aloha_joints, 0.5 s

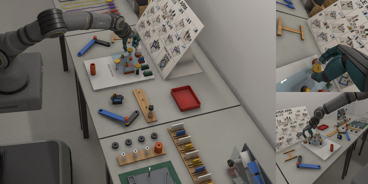R joints 24 50 53 91 -49 26 8, 574 172 75, -1 -2 -100, 81 59 -2, 37, tips 13 14 104, 17 64 105, 4 64 105. Torso joints 495. Camera 353 -1159 1134, 14 69 -71, 99 -16 4
[0.427, 0.868, 0.920, 1.581, -0.856, 0.462, 0.137, 0.46, 0.013, 0.014, 0.104, 0.017, 0.064, 0.105, 0.004, 0.064, 0.105, 0.495]

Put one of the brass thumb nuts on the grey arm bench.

[-0.267, 0.682, 0.247, 1.520, -1.011, 0.761, 1.551, 0.46, 0.013, 0.015, 0.104, 0.017, 0.064, 0.105, 0.004, 0.064, 0.105, 0.496]
